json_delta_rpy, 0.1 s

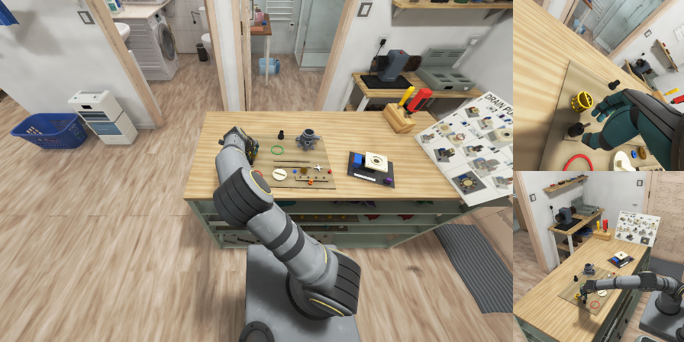R 554 183 81, 0 0 -100, 85 -53 0, 29, tips 13 18 105, 20 60 105, 5 60 106. Base. Head 0 53. Camera 14 160 678, 60 0 -80, 0 -100 0

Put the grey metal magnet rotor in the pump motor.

{"arm": {"position": {"x": -0.1, "y": 0.9, "z": -7.0}}}
